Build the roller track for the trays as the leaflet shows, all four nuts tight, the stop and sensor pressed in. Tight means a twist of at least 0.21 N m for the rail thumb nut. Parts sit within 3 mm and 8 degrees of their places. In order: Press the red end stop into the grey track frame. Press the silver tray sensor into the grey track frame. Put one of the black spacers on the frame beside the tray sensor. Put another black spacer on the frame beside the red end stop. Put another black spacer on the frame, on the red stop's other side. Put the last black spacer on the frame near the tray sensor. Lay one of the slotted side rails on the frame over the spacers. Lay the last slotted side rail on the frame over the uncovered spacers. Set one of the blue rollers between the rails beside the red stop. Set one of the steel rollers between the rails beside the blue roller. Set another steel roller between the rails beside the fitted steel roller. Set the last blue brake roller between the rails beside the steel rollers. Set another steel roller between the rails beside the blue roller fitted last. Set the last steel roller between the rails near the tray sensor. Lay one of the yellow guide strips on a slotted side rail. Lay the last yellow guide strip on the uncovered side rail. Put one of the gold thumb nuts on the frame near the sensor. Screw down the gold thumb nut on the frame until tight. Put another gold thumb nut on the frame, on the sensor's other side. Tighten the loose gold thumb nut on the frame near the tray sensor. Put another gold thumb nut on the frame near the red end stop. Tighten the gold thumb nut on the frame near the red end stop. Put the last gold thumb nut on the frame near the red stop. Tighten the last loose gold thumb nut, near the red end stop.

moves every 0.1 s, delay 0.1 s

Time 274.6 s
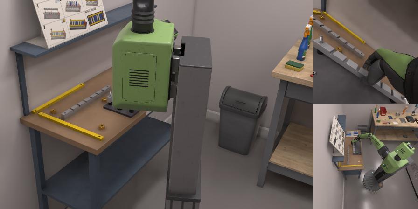C529 R480726708494600500410495544030t515524625i521569625m504569625r488569622e519635645

R499495500499499500500
R497483500497495499500
R487478500497494498500
R468483498500498496500
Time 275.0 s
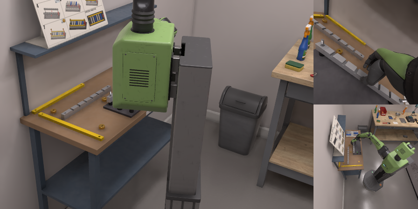C529 R478720708495600496408497539030t515524625i521570625m504569625r488570622e516631646

R454493491502502495500
R451501482502505496500
R455506475501505498500t500498499i500502500m500502500r500502500
R459506470500504499500
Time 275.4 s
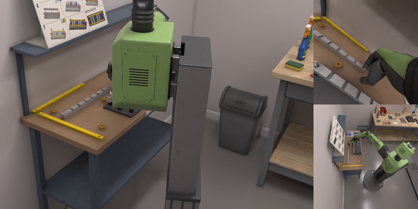C529 R458720702501600498410501544031t515523624i521570625m504569625r488570622e508622649

R462504466499504500500t500499500
R463502463500503500500
R465499462501502500500
R467496462501502500500
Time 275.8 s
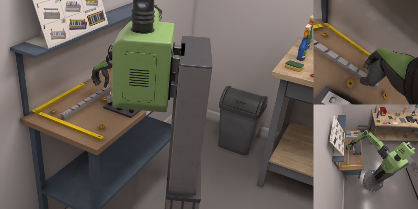C529 R441721688501600498412502548033t515522624i521571625m504571625r488571622e500617651

R471495465501502501500
R477495472
R486496481501501501500
R494497492
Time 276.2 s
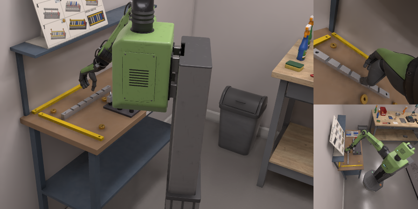C529 R431719676500600500414500550033t515522624i521571625m504571625r488571622e493612651

R499499498500500500500
hold
R500500500
R500501500
R500508500e500508500
